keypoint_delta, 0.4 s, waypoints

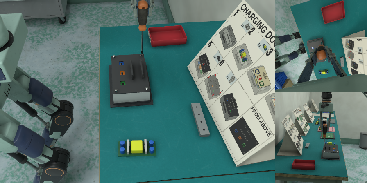R 16 445 764, 0 100 -1, 99 0 13, 31. Base. Camera 687, 0 74 68, 100 0 0

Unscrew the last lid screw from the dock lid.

R504499497536500523464500480 B500500500
